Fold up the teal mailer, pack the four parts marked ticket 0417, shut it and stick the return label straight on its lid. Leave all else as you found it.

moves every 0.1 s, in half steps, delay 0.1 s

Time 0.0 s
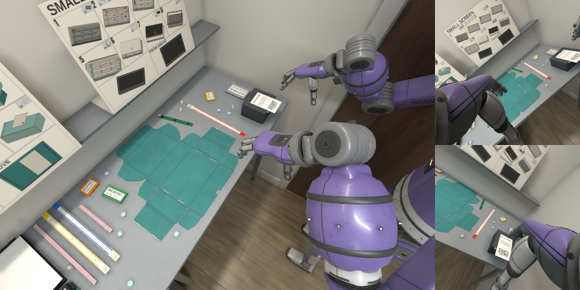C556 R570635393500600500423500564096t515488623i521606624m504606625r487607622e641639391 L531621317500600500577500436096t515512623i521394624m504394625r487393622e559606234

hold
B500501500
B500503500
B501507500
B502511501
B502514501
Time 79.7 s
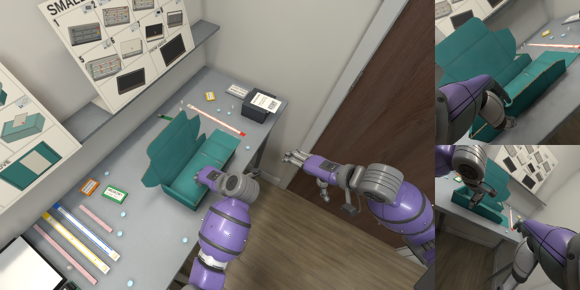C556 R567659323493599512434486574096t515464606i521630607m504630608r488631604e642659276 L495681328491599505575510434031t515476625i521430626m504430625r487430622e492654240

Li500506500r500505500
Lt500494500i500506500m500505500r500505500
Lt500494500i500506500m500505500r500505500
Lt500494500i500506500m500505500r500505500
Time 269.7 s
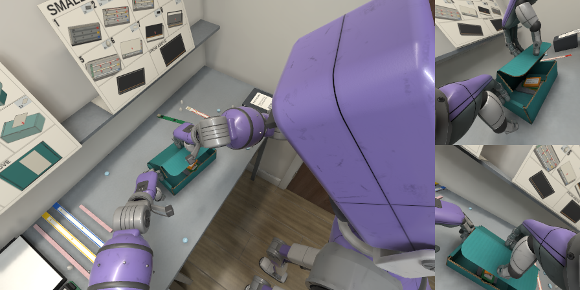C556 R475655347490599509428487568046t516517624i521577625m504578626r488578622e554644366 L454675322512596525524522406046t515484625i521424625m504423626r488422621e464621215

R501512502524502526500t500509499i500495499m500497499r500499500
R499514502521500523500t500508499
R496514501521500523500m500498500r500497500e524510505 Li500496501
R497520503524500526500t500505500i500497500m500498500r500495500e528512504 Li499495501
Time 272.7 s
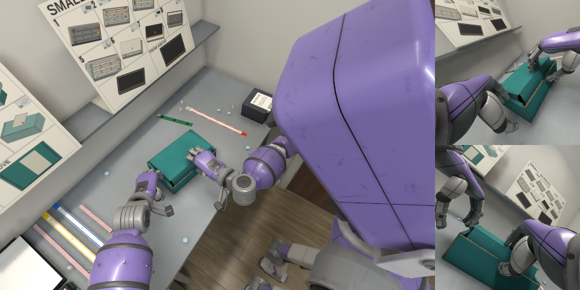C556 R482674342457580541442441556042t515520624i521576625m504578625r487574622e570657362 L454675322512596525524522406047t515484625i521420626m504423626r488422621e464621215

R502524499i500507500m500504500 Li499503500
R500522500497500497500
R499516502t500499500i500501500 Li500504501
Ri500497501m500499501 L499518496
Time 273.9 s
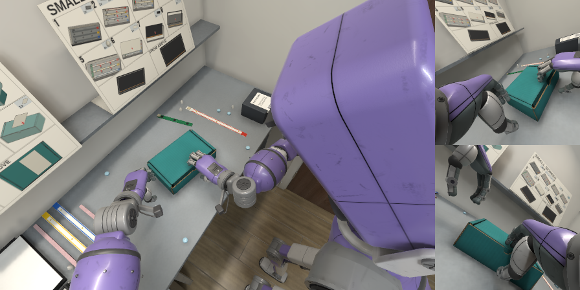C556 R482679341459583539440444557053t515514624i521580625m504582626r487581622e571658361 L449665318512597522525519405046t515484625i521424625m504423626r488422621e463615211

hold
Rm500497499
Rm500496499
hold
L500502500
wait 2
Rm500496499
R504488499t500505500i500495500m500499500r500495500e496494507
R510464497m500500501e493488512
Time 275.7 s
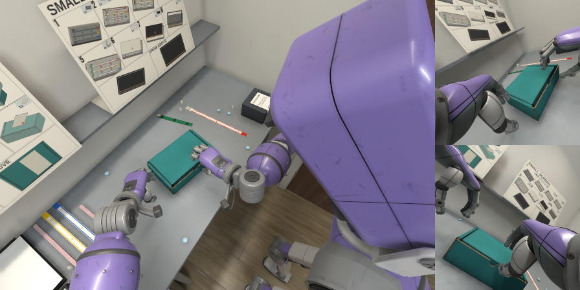C556 R486666340459583538440444557040t515520624i521574625m504575625r487575622e569655364 L449666318512597522525519405046t515484625i521423625m504423626r488422621e463615211

B490491487
B481484475
B476480470
B478482472
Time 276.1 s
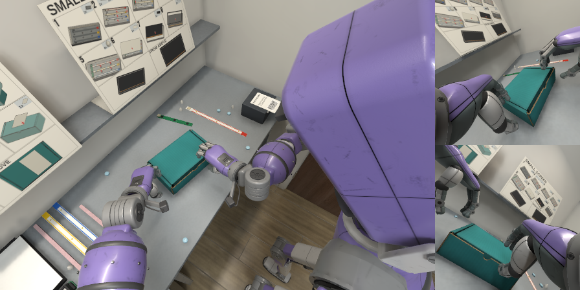C556 R496666345461583541443444560040t515519624i521574625m504574625r487575622e584655365 L459666325514597522520519404046t515484625i521423625m504423626r488422621e469615220

B487489483
hold
hold
hold
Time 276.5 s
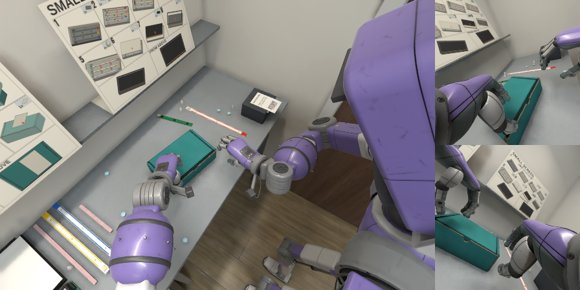C556 R507666350463583542445444562040t515519624i521574625m504574625r487575622e592655366 L468665330514597521516519403046t515484625i521423625m504423626r488422621e472615223

hold
hold
hold
hold
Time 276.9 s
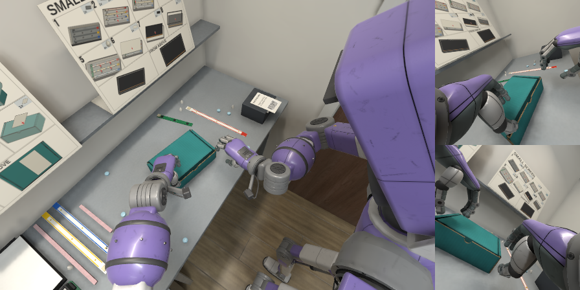C556 R506666349463583542445444562040t515519624i521574625m504574625r487575622e591655366 L468665330514597521516519403046t515484625i521423625m504423626r488422621e472615223

R515496539500496500500t500503500i500497500m500497500r500496500 L490492501498514507500t500497500i500503500m500503500r500503500
R533490578499492498500t500504500i500496500m500495500r500494500 L480482504498526513500t500496500i500502500m500502500
R543488598498490499500t500504500i500495500e599436561 L474478510499532517500t500498500m500502500r500502500
R542486594498490499500t500504500i500496500m500495500r500496500e601428554 L474484510497532518500t500496500i500502500m500502500r500501500
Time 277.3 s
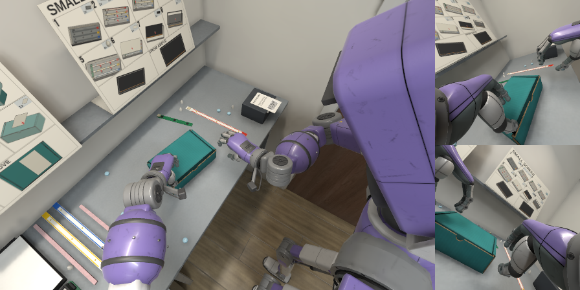C556 R511665360462583540442445560034t515522624i521571625m504571625r487571622e605647374 L465663331511598519503518402042t515482625i521425625m504425626r488425621e472615226

R548486588498490499500t500504500m500497500e603424541 L472488510497532518500t500499500i500501500m500501500
R557488583498490499500m500499500e610418529 L470490513497532518500
R568490578499492498500t501512497i500493498m500497499e611410518 L471492516496532516500
R576488576499492498500t500501500i500499500m500499500 L472494518496532516500
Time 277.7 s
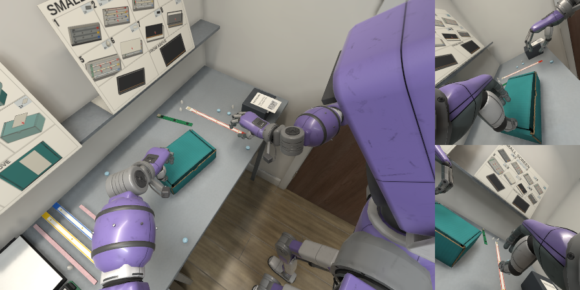C556 R522662378460584536438446557027t515526624i521568625m504568625r487568622e628630381 L458661333502599515477515404039t515480625i521426625m504426626r488425621e471614235

R576490570498490499500t501508498i500495499m500497499 L472498518499532517500
R578488567498490499500t500495502i500503501m500501501 L471498516499532517500
R580490562498490499500t500496501 L473498516497532518500
R584490561499490498500 L471498516497532518500
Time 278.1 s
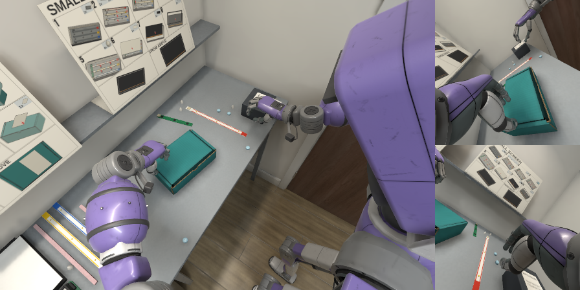C556 R538660393459585533433448553020t515530624i521565625m504566625r487568622e648607377 L452660337494599514453510412039t515480625i521426625m504426626r488425621e472614246

R586494554499490498500m500501500 L472498518497530518500
R588498547498492499500i500501500 L476498517496528516500
R592500544498492499500 L484500511497518511500
R586500540498492499500e546466451
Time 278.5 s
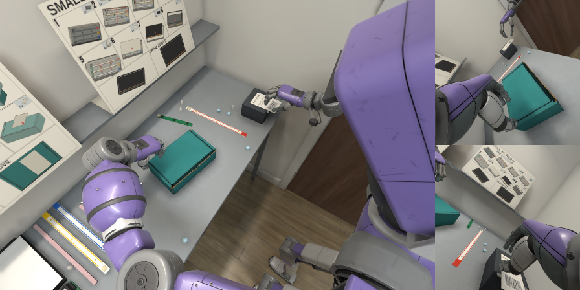C556 R557659404458586529429449548026t515527624i521567625m504567625r487568622e659589368 L447660341486598514435501424039t515480625i521426625m504426626r488425621e474612257

R557500525498494499500
R522500510499498498500 L500500500500500500500
R502502501 L500500500
hold
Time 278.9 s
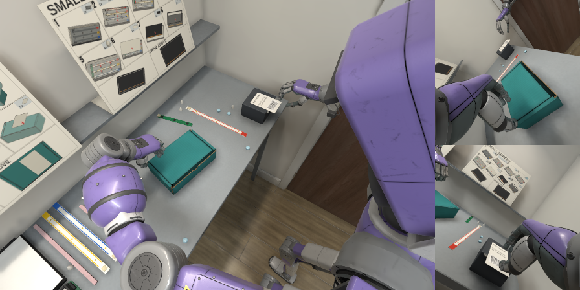C556 R567659408458587527427450546026t515527624i521567625m504567625r487568622e663588364 L446660341485598514434500425039t515480625i521426625m504426626r488425621e474612257

hold
hold
hold
R498500501
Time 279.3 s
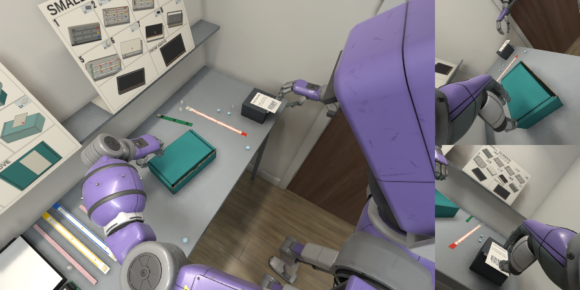C556 R567659408458587527427450546026t515527624i521567625m504567625r487568622e663588364 L446660341485598514434500425039t515480625i521426625m504426626r488425621e474612257

L498498501
hold
L500498500
hold
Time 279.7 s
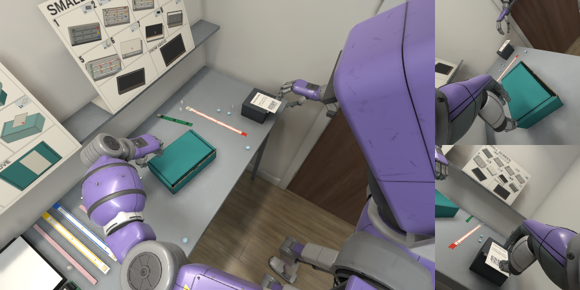C556 R567659408458587527427450546026t515527624i521567625m504567625r487568622e663588364 L446659341485598514434500425039t515480625i521426625m504426626r488425621e474612257

hold
R513514501508500512500
R523530500515500525500
R524536497520500532500
R524538495520498532500
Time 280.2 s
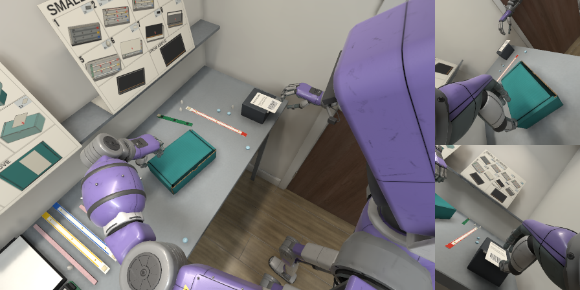C556 R570664408446576535436436541026t515527624i521567625m504567625r487568622e665595363 L446659340485598514434500425039t515480625i521426625m504426626r488425621e474612257

R518538497520498532500
R513540501520498532500
R500540506520500532500
R488534510519500530500
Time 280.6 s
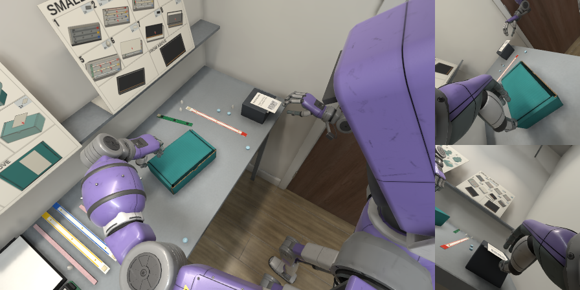C556 R572671409430556544453417530026t515526624i521567625m504567625r487568622e657604371 L446659340485598514434500425039t515480625i521426625m504426626r488425621e474612257

R488522508512500519500
hold
R500500500
hold
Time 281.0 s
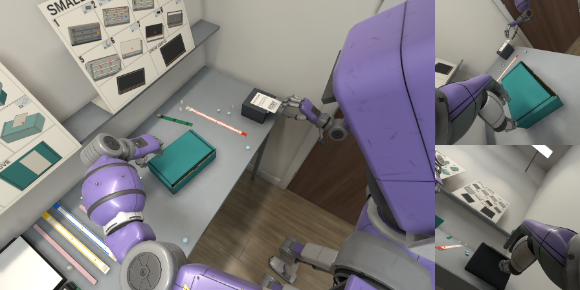C556 R570673410425547547460412525026t515527624i521567625m504567625r487568622e651609375 L446659340485598514434500425039t515480625i521426625m504426626r488425621e474612257

hold
R486500508
R473500516
R467500522
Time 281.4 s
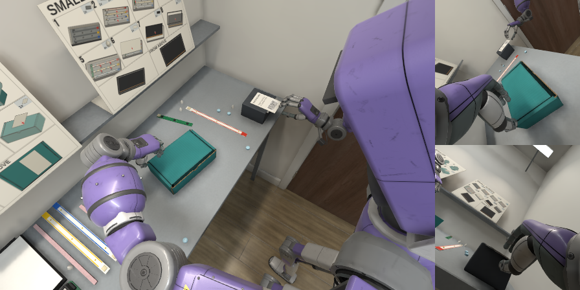C556 R568673411425547547460412525026t515527624i521567625m504567625r487568622e650610376 L446659340485598514434500425039t515480625i521426625m504426626r488425621e474612257

R469500521
R479500514
hold
hold
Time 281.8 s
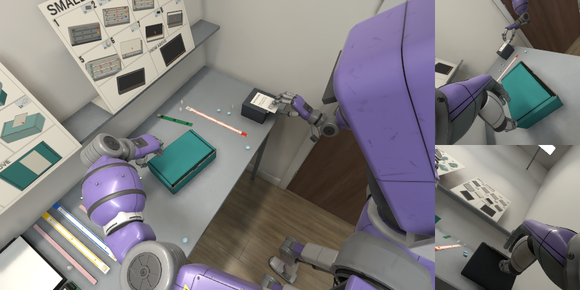C556 R563673414425547547460412525026t515527624i521567625m504567625r487568622e648611377 L446659341485598514434500425039t515480625i521426625m504426626r488425621e474612257

hold
R500500500t500505500i500496500m500495500r500494500
hold
Ri500496500m500495500r500494500
Rt500504500i500496500m500495500r500494500
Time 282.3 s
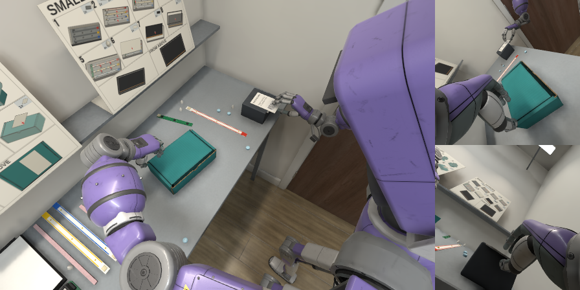C556 R563673414425547547460412525018t515530624i521564625m504563625r487563622e648611377 L446659341485598514434500425039t515480625i521426625m504426626r488425621e474612257

Rt500504500i500496500m500495500r500494500
Ri500496500m500495500r500494500
Rt500504500i500496500m500495500r500494499
Rt500504500i500496500m500495500r500494500
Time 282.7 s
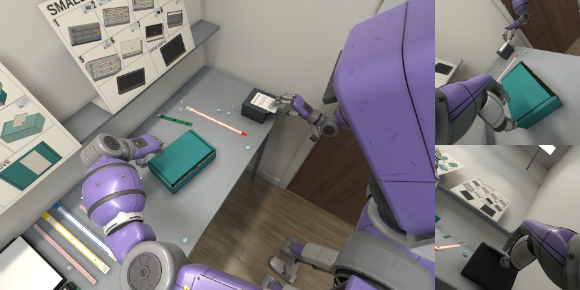C556 R563673414425547547460412525009t515534624i521560625m504558625r487556622e648611377 L446659341485598514434500425039t515480625i521426625m504426626r488425621e474612257

Rt500504500i500495500m500495500
Rt500504500i500495500m500495500r500497500
Rt500505500i500495500m500499500
Rt500501499i500497500m500498499
